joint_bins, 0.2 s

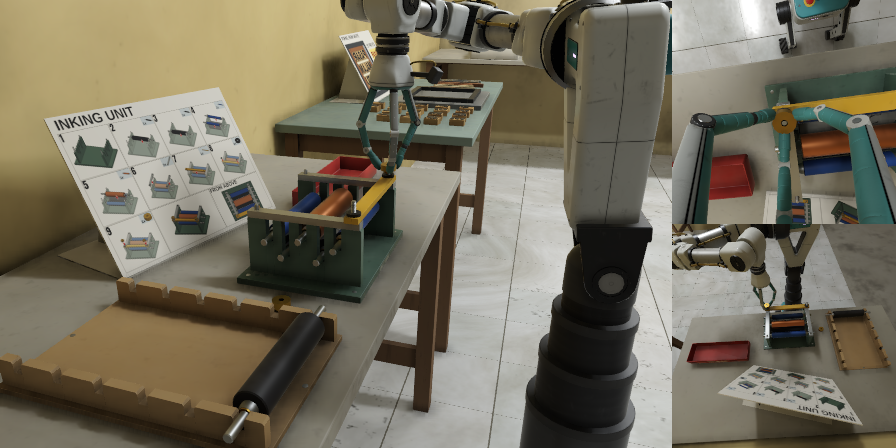R joints 95 66 -79 129 -83 99 -164, 361 -215 158, 0 0 -100, 67 74 0, 23, tips 0 -17 199, 16 9 199, -15 9 199. Torso joints 282. Camera 179 836 457, 24 -90 -37, -97 -26 0

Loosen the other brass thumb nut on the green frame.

128 128 128 128 128 128 128 38 127 112 133 150 141 137 104 138 138 128
